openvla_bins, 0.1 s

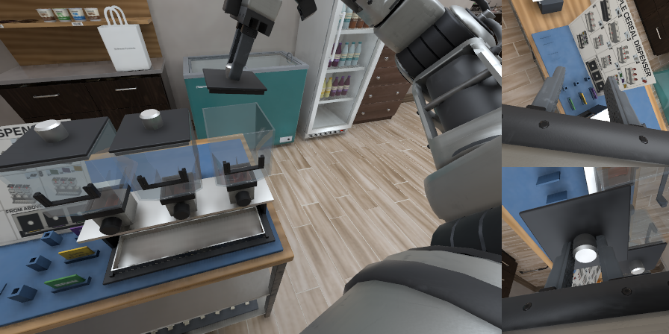R -33 -188 368, -37 74 55, 25 66 -71, 29. L -494 -34 44, -53 32 78, 34 -77 54, 51. Base. Head -31 43. Camera 515, 0 -74 -68

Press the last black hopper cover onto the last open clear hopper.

129 138 116 130 132 124 43 128 128 128 128 128 128 117 128 128 128 128 128
